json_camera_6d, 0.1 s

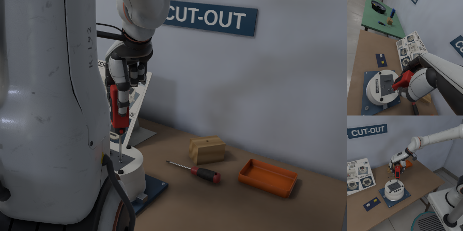R -138 -29 827, -5 92 39, -35 -38 86, 36, tips 22 37 176, 33 94 178, 8 94 177, -14 61 80, -31 59 72. Base. Camera 590, 5 -92 -39
{"arm": {"position": [-0.138, -0.029, 0.827], "rotation": [-0.936, 0.090, -0.341, -0.349, -0.382, 0.856], "gripper": 0.036, "thumb": [0.022, 0.037, 0.176], "index": [0.033, 0.094, 0.178], "middle": [0.008, 0.094, 0.177], "ring": [-0.014, 0.061, 0.080], "little": [-0.031, 0.059, 0.072]}, "base": [0.000, 0.000, 0.000]}

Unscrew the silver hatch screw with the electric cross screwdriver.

{"arm": {"position": [-0.138, -0.024, 0.828], "rotation": [-0.935, 0.092, -0.342, -0.350, -0.381, 0.856], "gripper": 0.021, "thumb": [0.025, 0.064, 0.168], "index": [0.032, 0.081, 0.174], "middle": [0.007, 0.081, 0.172], "ring": [-0.014, 0.061, 0.079], "little": [-0.031, 0.059, 0.072]}, "base": [0.000, 0.000, 0.000]}
